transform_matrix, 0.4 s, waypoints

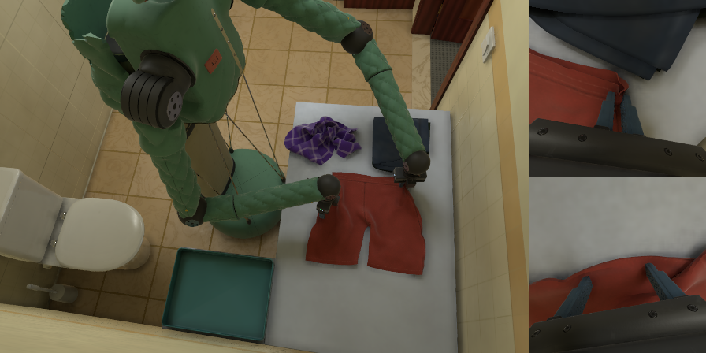R 546 -165 15, 0 0 -100, 6 100 0, 85. L 812 13 15, 0 0 -100, 94 33 0, 12. Base. Camera 645 -664 1547, -23 33 -92, 94 33 -11
right matrix: -0.998 0.063 0.002 0.546 0.063 0.998 -0.002 -0.165 -0.003 -0.002 -1.000 0.015; gripper: 0.085
left matrix: -0.333 0.943 -0.004 0.812 0.943 0.333 0.001 0.013 0.002 -0.004 -1.000 0.015; gripper: 0.012
base: 0.000 0.000 0.000

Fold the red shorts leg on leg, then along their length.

right matrix: -0.998 0.063 0.003 0.546 0.063 0.998 0.001 -0.165 -0.003 0.001 -1.000 0.014
left matrix: -0.333 0.943 -0.003 0.812 0.943 0.333 -0.003 0.014 -0.001 -0.004 -1.000 0.012; gripper: 0.006
base: 0.000 0.001 0.000
